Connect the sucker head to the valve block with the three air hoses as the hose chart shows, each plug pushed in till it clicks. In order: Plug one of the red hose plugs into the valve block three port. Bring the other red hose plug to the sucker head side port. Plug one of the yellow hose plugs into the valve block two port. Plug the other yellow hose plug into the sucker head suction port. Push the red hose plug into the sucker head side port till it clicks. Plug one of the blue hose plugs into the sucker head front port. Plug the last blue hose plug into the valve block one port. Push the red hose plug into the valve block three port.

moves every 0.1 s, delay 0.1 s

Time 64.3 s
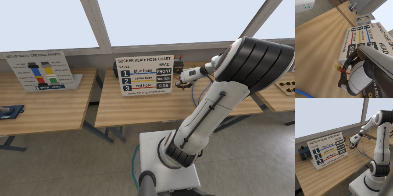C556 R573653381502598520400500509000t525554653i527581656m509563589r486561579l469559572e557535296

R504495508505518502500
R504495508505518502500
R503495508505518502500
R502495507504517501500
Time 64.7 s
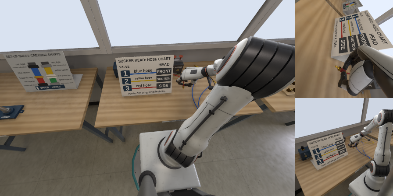C556 R575650385505597526407495536000t525554653i527581656m509563589r486561579l469559572e555533290

R502496507504517501500
R501496508504517502500
R500497508504518502500
R498497509504518501500
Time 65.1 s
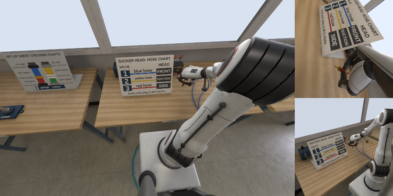C556 R577649389509595529419490558000t525554653i527581656m509563589r486561579l469559572e551531286

R497497509504518501500t504515493
R497497510504518502500
R498497510503518502500
R497496510503519501500
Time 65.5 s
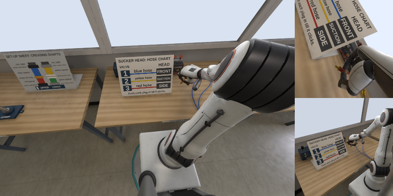C556 R576648394515594530439485578000t525554654i527581656m509563589r486561579l469559572e547530281

R497496510503518501500
R497496509502518502500
R497496510502518502500
R496496510501518502500
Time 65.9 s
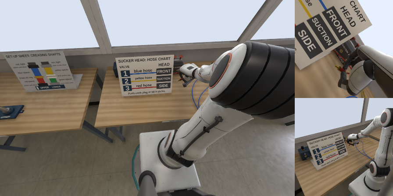C556 R576647398520594527464481591000t525554654i527581656m509563589r486561579l469559572e543529278

R496496510500518502500
R497495510500518502500
R497494510499518503500
R497493510498518503500
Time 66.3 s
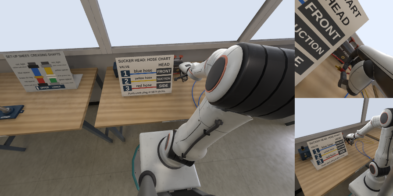C556 R575646402523595521491480598000t525554654i527581656m509563589r486561579l469559572e542529278

R497493510497518504500
R498492510496517504500
R498493510495517505500
R498493510495516505500
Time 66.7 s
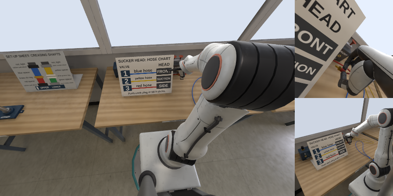C556 R574644406521597510519486597000t526554654i527581656m509563589r486561579l469559572e541529281

R499494510494516506500
R499494510494516506500
R499495510494516506500
R499496510493516507500
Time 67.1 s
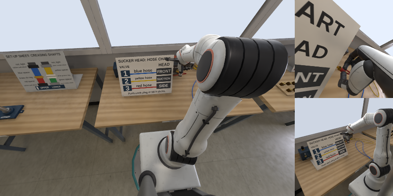C556 R573642410512599497544497590000t526554654i527581656m509563589r486561579l469559572e541531288

R500496509493515507500
R499497510493515506500
R499498510493515506500
R498500509493515506500
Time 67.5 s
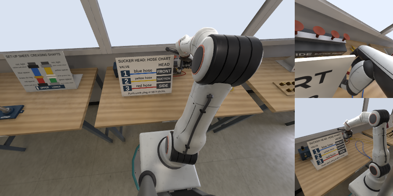C556 R571641413500599486563511576000t526554654i527581656m509563589r486561579l469559572e542534299

R497501508493515505500
R494502508492515505500
R492502506492514505500
R490502505492514504500
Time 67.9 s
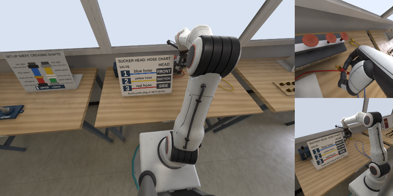C556 R569642417486596477578525558000t526554654i527581656m509563589r486561579l469559572e543540310

R487502504492515503500
R486502503492515503500
R485503503492516503500
R484504503492516503500
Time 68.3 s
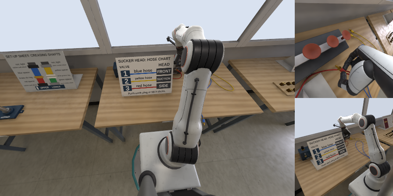C556 R563642418475592470587535535000t526554654i527581656m509563589r486561579l469559572e543547321

R483506503492515502500
R485506502493514502500
R487506501494512501500
R488505500495509501500
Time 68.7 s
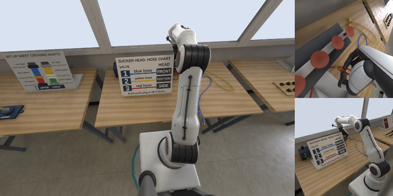C556 R555645420465588468591540510000t526554654i527581656m509563589r486561579l469559572e542556330

R491504499496506501500
R494503499498505501500
hold
hold
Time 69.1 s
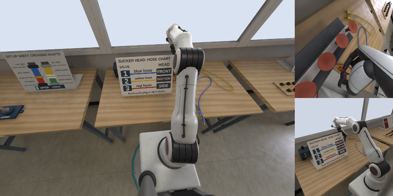C556 R551647420460586468591541497000t526554654i527581656m509563589r486561579l469559572e541560334

hold
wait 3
R501499499
hold
hold
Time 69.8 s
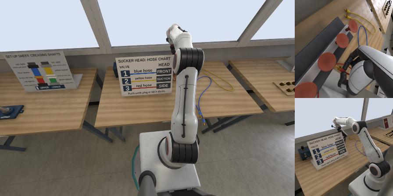C556 R551647420460586468591541497000t526554654i527581656m509563589r486561579l469559572e541561335

hold
R497501499499499499500
R494504499499498499500t504514494i502485491
R490507498500497499500
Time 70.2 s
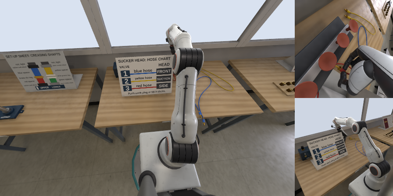C556 R550647420461586467591541497000t526554654i527581656m509563589r486561579l469559572e541561335

R489508498500497499500
R488508498501498499500
R488508498502499498500
R488507498503500497500
